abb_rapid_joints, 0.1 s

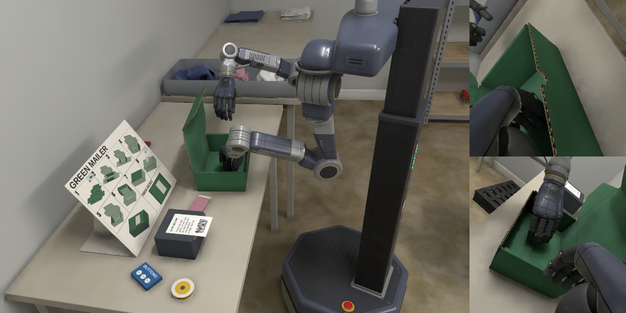R joints 4 58 -40 61 76 -97 -66, 491 33 127, -6 6 -100, -32 94 8, 53, tips 15 13 124, 21 81 125, 4 81 125, -12 80 121, -27 83 109. L joints 93 -10 -60 117 30 -99 -87, 372 231 18, 20 11 -97, -56 83 -2, 61, tips 15 -8 125, 21 -84 125, 4 -85 125, -13 -85 122, -28 -88 110. Torso joints 544. Base. Camera -253 1124 812, 47 -69 -56, -85 -52 -8
T_ROB_R: MoveAbsJ [4.0,58.0,-39.8,61.5,75.8,-96.8,-66.3], vmax, fine, tool0;
T_ROB_R: g_MoveTo 53.1;
T_ROB_R: Set_thumb [15.1,13.1,124.0];
T_ROB_R: Set_index [21.0,81.0,125.1];
T_ROB_R: Set_middle [3.7,81.4,124.9];
T_ROB_R: Set_ring [-12.4,80.5,121.3];
T_ROB_R: Set_little [-27.1,83.0,109.2];
T_ROB_L: MoveAbsJ [92.7,-10.3,-59.6,117.2,29.8,-98.5,-86.6], vmax, fine, tool0;
T_ROB_L: g_MoveTo 61.0;
T_ROB_L: Set_thumb [14.8,-8.3,124.6];
T_ROB_L: Set_index [21.1,-83.9,125.4];
T_ROB_L: Set_middle [4.0,-84.7,125.3];
T_ROB_L: Set_ring [-12.8,-85.0,121.6];
T_ROB_L: Set_little [-27.8,-88.1,109.5];
Set_torso [544.2];
Set_base [0.0,0.0,0.0];

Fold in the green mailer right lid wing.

T_ROB_R: MoveAbsJ [5.3,56.7,-37.6,61.4,77.1,-96.0,-63.2], vmax, fine, tool0;
T_ROB_R: g_MoveTo 52.4;
T_ROB_R: Set_thumb [15.2,13.1,124.1];
T_ROB_R: Set_index [21.0,80.8,125.0];
T_ROB_R: Set_middle [3.7,80.1,125.4];
T_ROB_R: Set_ring [-12.4,80.7,121.3];
T_ROB_R: Set_little [-27.2,83.2,109.2];
T_ROB_L: MoveAbsJ [92.7,-10.7,-58.9,114.6,29.3,-97.2,-88.4], vmax, fine, tool0;
T_ROB_L: g_MoveTo 46.1;
T_ROB_L: Set_thumb [21.5,-16.0,125.1];
T_ROB_L: Set_index [24.0,-82.3,126.2];
T_ROB_L: Set_middle [4.1,-84.9,125.3];
T_ROB_L: Set_ring [-12.9,-85.2,121.6];
T_ROB_L: Set_little [-28.1,-87.8,109.5];
Set_torso [542.9];
